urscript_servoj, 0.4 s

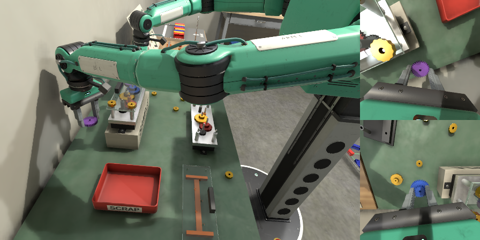R joints 79 36 -92 82 82 -80 37, 669 -220 127, 0 -1 -100, -17 98 -1, 28. L joints 77 9 -89 38 82 -81 -3, 785 127 103, -2 2 -100, 55 83 1, 46. Torso joints 710. Base. Camera 519 657 552, -5 -79 -62, -99 -2 10
servoj([1.3720, 0.6306, -1.6022, 1.4295, 1.4225, -1.4016, 0.6411]) # right
rq_move(189) # right
servoj([1.3507, 0.1495, -1.5526, 0.6692, 1.4365, -1.4118, -0.0559]) # left
rq_move(147) # left
set_torso([0.710])
set_base([0.000, 0.000, 0.0000])

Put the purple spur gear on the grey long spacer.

servoj([1.3799, 0.7323, -1.6288, 1.7328, 1.3925, -1.4137, 0.7412]) # right
rq_move(255) # right
servoj([1.3538, 0.1506, -1.5519, 0.6709, 1.4374, -1.4149, -0.0556]) # left
rq_move(170) # left
set_torso([0.708])
set_base([0.000, 0.000, 0.0001])
